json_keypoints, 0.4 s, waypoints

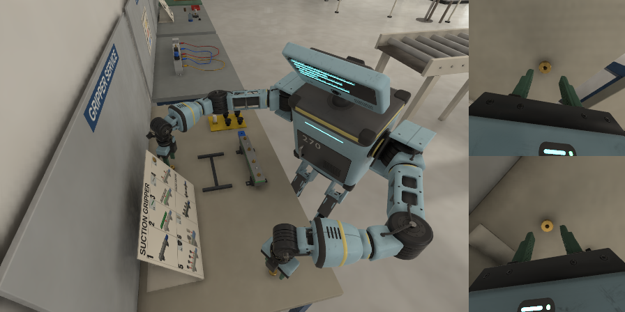R 587 -498 58, 0 0 -100, -79 -61 0, 52. L 585 175 59, 0 0 -100, 0 100 0, 52. Base. Camera 885 292 877, -48 -52 -70, -74 67 1
{"right": {"points": [587.3, -498.1, 178.2, 615.9, -476.7, 58.2, 559.0, -520.1, 58.3]}, "left": {"points": [585.1, 175.1, 179.4, 585.1, 210.7, 59.4, 585.2, 139.1, 59.5]}, "base": [0.0, 0.0, 0.000]}

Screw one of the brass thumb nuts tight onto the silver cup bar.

{"right": {"points": [586.9, -498.4, 136.3, 615.6, -477.0, 16.3, 558.7, -520.4, 16.3]}, "left": {"points": [580.0, 169.6, 137.9, 579.9, 205.4, 17.9, 580.0, 133.7, 17.9]}, "base": [-0.1, 0.0, 0.000]}
